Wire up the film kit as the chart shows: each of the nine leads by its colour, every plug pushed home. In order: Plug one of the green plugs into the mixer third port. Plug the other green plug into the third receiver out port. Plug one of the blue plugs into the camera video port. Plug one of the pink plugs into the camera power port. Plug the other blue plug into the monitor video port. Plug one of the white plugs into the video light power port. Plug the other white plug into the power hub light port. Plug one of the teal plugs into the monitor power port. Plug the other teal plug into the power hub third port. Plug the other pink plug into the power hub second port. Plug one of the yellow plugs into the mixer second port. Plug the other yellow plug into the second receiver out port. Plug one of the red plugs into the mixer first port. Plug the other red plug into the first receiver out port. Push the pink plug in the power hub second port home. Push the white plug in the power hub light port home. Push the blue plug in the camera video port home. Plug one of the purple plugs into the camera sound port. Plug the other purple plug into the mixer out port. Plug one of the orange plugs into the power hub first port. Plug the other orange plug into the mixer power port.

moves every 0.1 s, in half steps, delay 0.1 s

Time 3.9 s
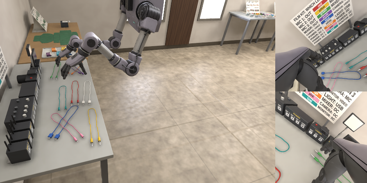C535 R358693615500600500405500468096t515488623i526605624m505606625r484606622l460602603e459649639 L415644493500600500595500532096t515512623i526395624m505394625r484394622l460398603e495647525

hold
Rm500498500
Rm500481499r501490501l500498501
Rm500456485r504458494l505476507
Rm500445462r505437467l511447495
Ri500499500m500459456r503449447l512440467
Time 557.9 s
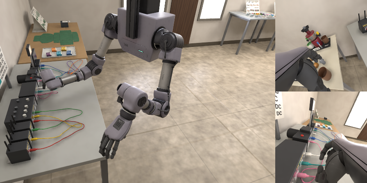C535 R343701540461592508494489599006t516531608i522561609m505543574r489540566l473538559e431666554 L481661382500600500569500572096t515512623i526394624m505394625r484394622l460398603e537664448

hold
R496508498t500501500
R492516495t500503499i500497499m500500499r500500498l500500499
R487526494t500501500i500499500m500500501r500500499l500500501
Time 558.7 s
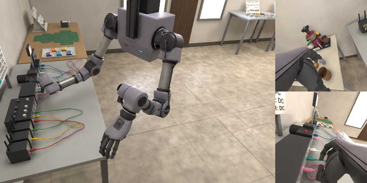C535 R338710538461592508494489599003t516533608i522560609m505543574r489540566l473538560e428663549 L481661382500600500569500572096t515512623i526394624m505394625r484394622l460398603e537664448

R489520497
hold
R497502499
hold
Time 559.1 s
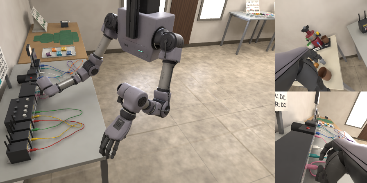C535 R337713537461592508494489599004t516532609i522560610m505543574r489540566l473538560e427663548 L481661382500600500569500572096t515512623i526394624m505394625r484394622l460398603e537664448

hold
R500500500
R500506500
R501510502
R500510500
R500512500
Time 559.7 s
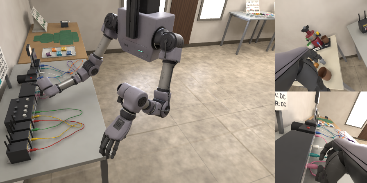C535 R337714537461592508494489599004t516532609i522560610m505543574r489540566l473538560e427662547 L481661382500600500569500572096t515512623i526394624m505394625r484394622l460398603e537664448

R499510498500502500500
R500510500
R498510501
R499510503
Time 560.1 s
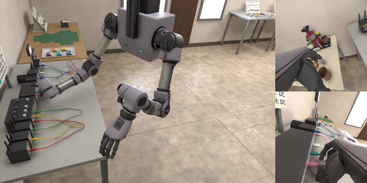C535 R337716537461592508495489599004t516532609i522560610m505543574r489540566l473538560e427662546 L481661382500600500569500572096t515512623i526394624m505394625r484394622l460398603e537664448

R500510500
R500512500
R500512500
R502510499
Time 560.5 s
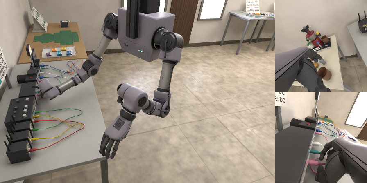C535 R336719537461592508495489599004t516532609i522560610m505543574r489540566l473538560e426662546 L481661382500600500569500572096t515512623i526394624m505394625r484394622l460398603e537664448

hold
hold
hold
Rt500502500i500498500
R500502500t500505500i500495500
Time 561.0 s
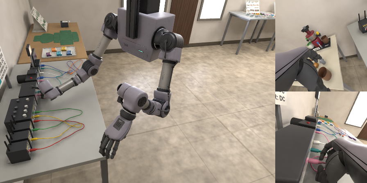C535 R337720537461592508495489599004t516532609i522560610m505543574r489540566l473538560e426662546 L481661382500600500569500572096t515512623i526394624m505394625r484394622l460398603e537664448

Rt500505500
Rt500504500i500495500
Rt500500499i500495500
Rt500498500i500495500
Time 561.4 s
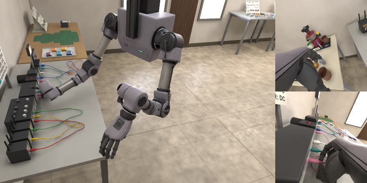C535 R337720537461592508495489599000t516537609i521554610m505543574r489540566l473538560e426662545 L481661382500600500569500572096t515512623i526394624m505394625r484394622l460398603e537664448

Rt501504498i500496497m500500499l500500499
Rt501513495i499490493m500500497r500500497l500500498
Rt503520490i499485488l500500497
Rt503519489i499484488m500500497r500500497
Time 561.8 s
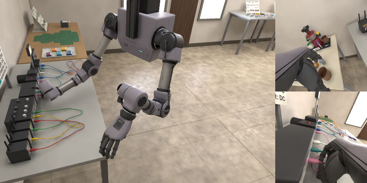C535 R337720537461592508495489599000t515539608i521552609m505544572r489540564l473538558e426662545 L481661382500600500569500572096t515512623i526394624m505394625r484394622l460398603e537664448

Rm500500497r500500497l500500498
Rt503517490m500500497l500500498
Rt503515492i499486491m500500497r500500497l500500498
Rt502510495i499490494m500500497r500500497l500500498
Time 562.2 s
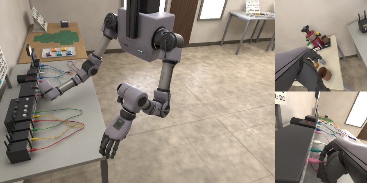C535 R337720537461592508495489599000t516539607i521552608m505544569r489540561l473538556e426662545 L481661382500600500569500572096t515512623i526394624m505394625r484394622l460398603e537664448

Rt501507497i499493496m500500497l500500498
Rm500500497r500501497l500501498
Rm500500497l500501498
Rl500501498
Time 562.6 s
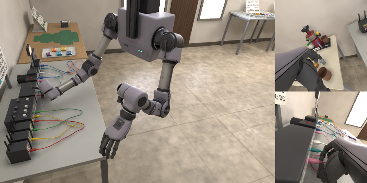C535 R337720537461592508495489599000t515539608i521552609m505544564r488541557l473538553e426662545 L481661382500600500569500572096t515512623i526394624m505394625r484394622l460398603e537664448

R500500500m500501498r500501499
R497498499
R496498500r500501499l500501499
R495498499
Rt502509496i499491495l500501499
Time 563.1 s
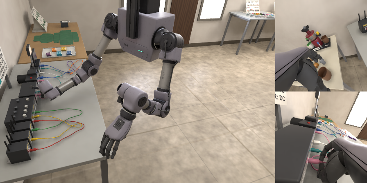C535 R336720537461592508495489599000t515539608i521552609m505545563r488542556l472540551e426661545 L481661382500600500569500572096t515512623i526394624m505394625r484394622l460398603e537664448

Rt502511494i499489493
Rt503513493i499487492
Rt503515492i499486490
Rt504517491i499484489
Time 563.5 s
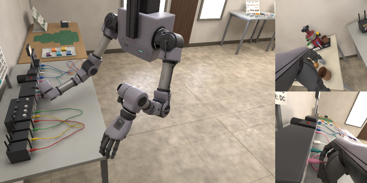C535 R336720537461592508495489599000t515540607i521552609m505545563r488543556l472540550e426661545 L481661382500600500569500572096t515512623i526394624m505394625r484394622l460398603e537664448

R496496498
R494496497
R494496497t504515491i499485489
R492494495i499484489
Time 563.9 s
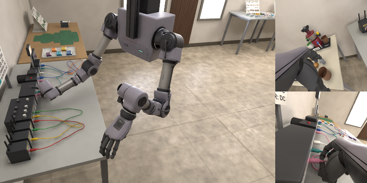C535 R336720537462592508495489599000t514544606i521549608m505545562r488543556l472540550e425661545 L482661382500600500569500572096t515512623i526394624m505394625r484394622l460398603e537664448

R492494495
Rt505515491i499484488
R491494493t505514492i499485488
hold
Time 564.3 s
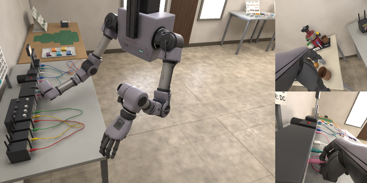C535 R336720538462592508495489599000t514550604i521544606m505545562r488543556l472540550e425661545 L482661382500600500569500572096t515512623i526394624m505394625r484394622l460398603e537664448

hold
Rt505511494
hold
R490494492
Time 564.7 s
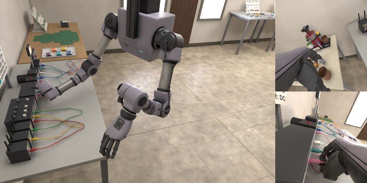C535 R336720537462592508495489599000t513553603i521544606m505545562r488543556l472540550e425661545 L482661382500600500569500572096t515512623i526394624m505394625r484394622l460398603e537664448

R489494490
R488494488
hold
R486492488
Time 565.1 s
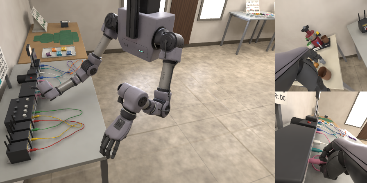C535 R336720537462592509495489599000t513554604i521543606m505545562r488543556l472540550e425660544 L482661382500600500569500572096t515512623i526394624m505394625r484394622l460398603e537664448

hold
hold
R485490490
hold
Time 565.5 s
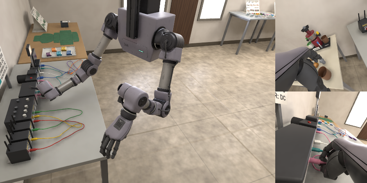C535 R336721537462592508495489599000t513554604i521543606m505545562r488543556l472540550e424660544 L482661382500600500569500572096t515512623i526394624m505394625r484394622l460398603e537664448

hold
R488490491t505507495i499490491m500500501r500500501l500500501
R490490492t502496500i500500498m500499505r500499504l500499504
R493492492t501482505i501514503m500498508r500498508
R494494494t500480504i502518503m500500506r500500507l501497506
R497496499t500476505i501517503m500500508r500499506l500498506
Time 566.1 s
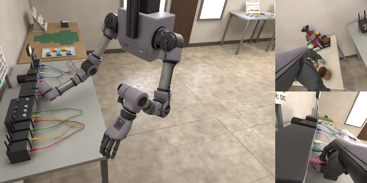C535 R336720537461592508495489599000t513549604i521548606m505543567r489541561l473539554e425661544 L482661382500600500569500572096t515512623i526394624m505394625r484394622l460398603e537664447

R501498502t502478504i501511502m500501509
R504502502t503490501m500500506r500499502
Rt502499500m500500502
Rt501504499
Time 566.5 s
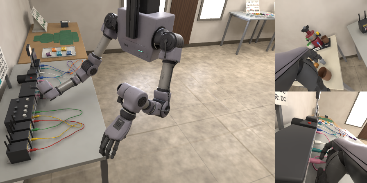C535 R336720537461592508495489599013t515525609i522563609m505544576r489540566l473537560e425661545 L481661382500600500569500572096t515512623i526394624m505394625r484394622l460398603e537664448

Rm500500499
hold
hold
R498500501
R494498501m500500499
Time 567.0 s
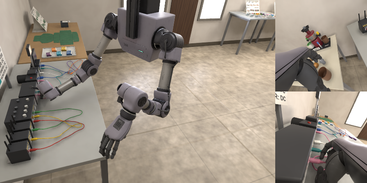C535 R336720537461592508495489599009t515529608i522563610m505544575r489540566l473537560e425661545 L481661382500600500569500572096t515512623i526394624m505394625r484394622l460398603e537664448

R491498501
R490498499
R492498498
R492500498
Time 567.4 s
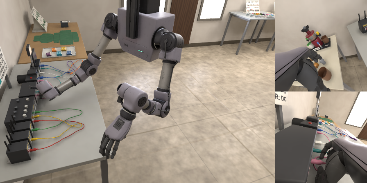C535 R334720537461592508495489599009t515529608i522563610m505544574r489540566l473537560e424660544 L481661382500600500569500572096t515512623i526394624m505394625r484394622l460398603e537664448

R492502498
R500500500
hold
hold
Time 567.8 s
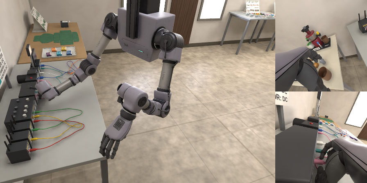C535 R334720536461592508495489599009t515529608i522563609m505544574r489540566l473537560e424660543 L481661382500600500569500572096t515512623i526394624m505394625r484394622l460398603e537664448

hold
Ri500501500
hold
Rt500501500i500499500
R500500500505500501500
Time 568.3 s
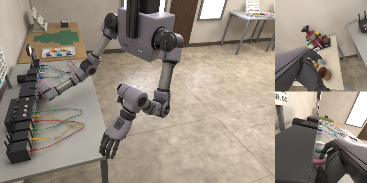C535 R334720536461592508495489599009t515529608i522563609m505544574r489540566l473537560e424660543 L481661382500600500569500572096t515512623i526394624m505394625r484394622l460398603e537664448

R502498499509500504500t501505498i500496498m500500499r500500499l500501499
R501498497506500503500t501509497i499492496m500500497r500500497l500500497
R499500498503500501500t501509497i499492496m500500497
R496500498i500495498m500500497r500500497l500500497
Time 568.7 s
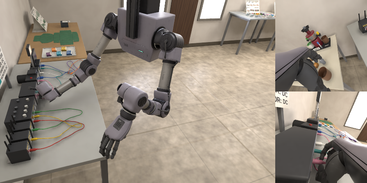C535 R334720536460591512496485599000t516535606i522557607m505544571r489540563l473537557e423659542 L481661382500600500569500572096t515512623i526394624m505394625r484394622l460398603e537664448

R496500498t500501501i500500501m500500497r500500497l500500498
R494500497t500499501m500500497l500500498
R491500496i500500501m500500497r500500497l500501498
Ri500500501r500501498
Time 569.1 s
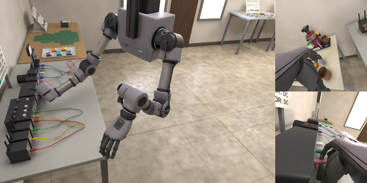C535 R333720536460591512496484599001t515534607i522559608m505544568r489540560l473538555e422658540 L481661382500600500569500572096t515512623i526394624m505394625r484394622l460398603e537664448

R497500499m500500501r500501500l500501500
Rt501500501m500500502r500500502l500500502
Rm500500503r500499503
Rm500500503r500499503l500500502
Rl500500502
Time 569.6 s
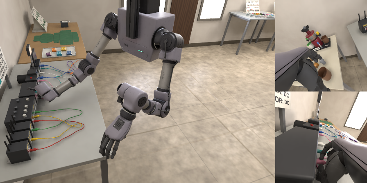C535 R332720536460591512496484599002t516534608i522559609m505544570r489540562l473538556e422658540 L481661382500600500569500572096t515512623i526394624m505394625r484394622l460398603e537664448

Rt500502499i500498499m500500502r500500502
Rt500507497i499493497m500500499r500501500
Rt501514493i499487493m500500497r500501498l500500498
Rt503518490i499484490r500500497
Rt503517491m500500497r500500497l500500498
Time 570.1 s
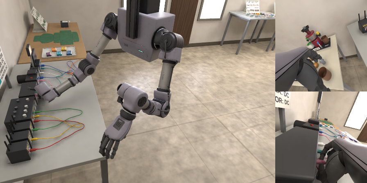C535 R332720536460591512496485599000t515537607i522556608m505544569r489541561l473538556e422658540 L481661382500600500569500572096t515512623i526394624m505394625r484394622l460398603e537664448

Rm500500497r500500497l500500498
Ri499485491m500500497l500501498
Rt504517491m500500497r500501497l500501498
Rm500500497l500501498
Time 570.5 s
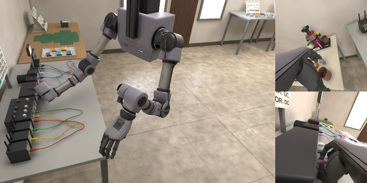C535 R332720536460591512496485599000t515537607i522556608m505544565r488541558l473539553e422658540 L481661382500600500569500572096t515512623i526394624m505394625r484394622l460398603e537664448

hold
Ri499484490m500501498r500501499l500501498
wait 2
R499500498
R496498498
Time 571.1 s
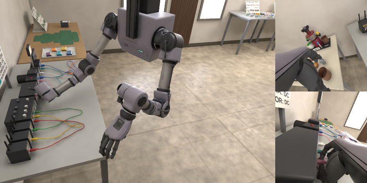C535 R332720536460591512496485599000t515537607i522557608m505545562r488543556l472540551e422658540 L481661382500600500569500572096t515512623i526394624m505394625r484394622l460398603e537664448

R495498496
R495498496
R494498497
R492496495
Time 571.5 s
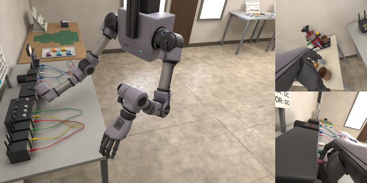C535 R332720536460591513496484599000t514537607i522557608m505545562r488543556l472540551e421657540 L481661382500600500569500572096t515512623i526394624m505394625r484394622l460398603e537664448

hold
R490494494
hold
hold
